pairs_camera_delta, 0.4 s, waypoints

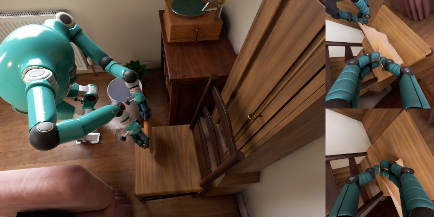R -83 182 901, 52 77 37, -69 12 71, 0, tips 0 -6 143, 12 8 146, -12 9 146. L -92 49 993, 33 92 21, -57 2 82, 0, tips 0 7 145, 12 -8 146, -12 -7 146. Camera 1502, 0 -55 -84

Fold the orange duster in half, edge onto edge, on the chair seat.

R: position x=-58 y=+1 z=-14 rotation rx=-1.2 ry=-2.8 rz=+2.5 thumb thumb_x=+0 thumb_y=+12 thumb_z=-6 index index_x=+0 index_y=-11 index_z=-4 middle middle_x=+0 middle_y=-12 middle_z=-5 | L: position x=-57 y=-2 z=-14 rotation rx=-0.6 ry=-2.9 rz=+2.3 thumb thumb_x=+0 thumb_y=-15 thumb_z=-8 index index_x=+0 index_y=+12 index_z=-5 middle middle_x=+0 middle_y=+12 middle_z=-6
